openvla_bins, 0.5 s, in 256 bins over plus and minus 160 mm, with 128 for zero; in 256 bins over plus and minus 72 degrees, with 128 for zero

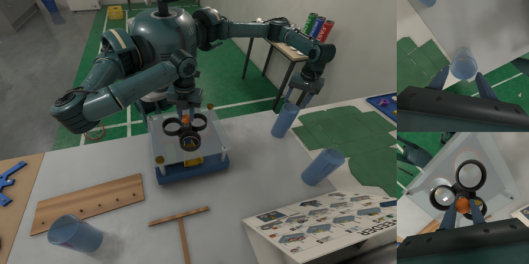R -45 -55 657, -1 65 76, 98 15 -11, 31. L 413 -128 758, -1 65 76, -86 -39 32, 62. Base. Camera 693, 1 -65 -76

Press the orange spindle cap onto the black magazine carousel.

128 133 134 128 128 128 50 128 128 128 128 128 128 144 128 128 128
